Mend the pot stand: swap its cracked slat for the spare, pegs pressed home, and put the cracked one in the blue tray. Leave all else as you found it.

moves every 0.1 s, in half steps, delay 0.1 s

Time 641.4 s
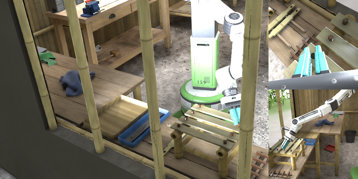C530 R591745575513574434402500481014e609665684

R498518502
R498522502
R498526502
R498522502
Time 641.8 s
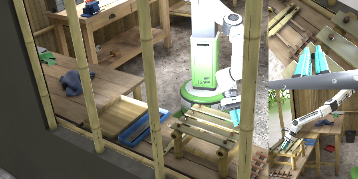C530 R591748575512574434402500481014e608667684

R498516502
hold
hold
hold
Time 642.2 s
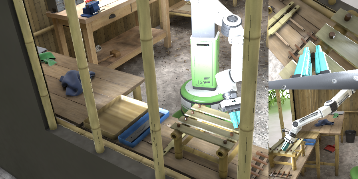C530 R591749575512574434402500481014e607668684

R498504502
R498500502
R498498502
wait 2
R498500502500500500516
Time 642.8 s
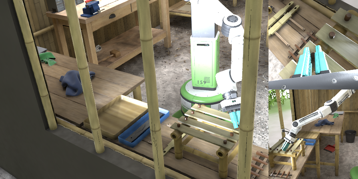C530 R591749575512574434402500481014e607668684

R498504502
hold
hold
hold
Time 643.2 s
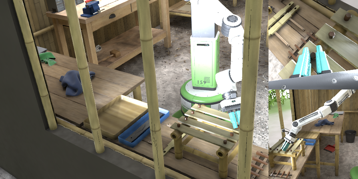C530 R591749575512574434402500481022e607668684

hold
hold
hold
R504496500
R504488502
